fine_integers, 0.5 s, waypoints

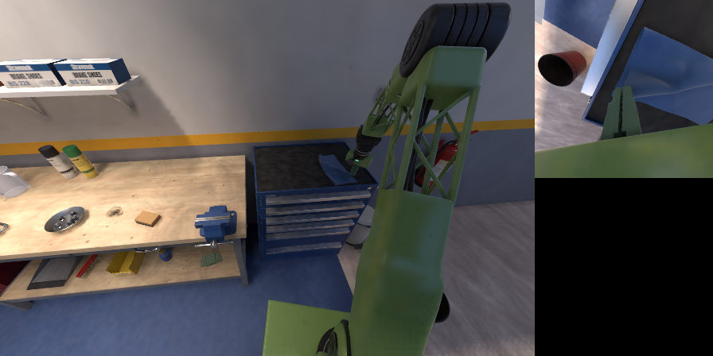R 812 -149 1014, 0 0 -100, 53 85 0, 1. Base. Head 8 42. Camera 23 206 1652, 74 10 -67, 14 -99 0
81208,-14899,101395,8683,30157,8,110,0,0,0,1382,7320

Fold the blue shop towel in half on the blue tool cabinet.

81530,-16454,98635,9021,30046,-86,0,3,-5,-3,1401,7330
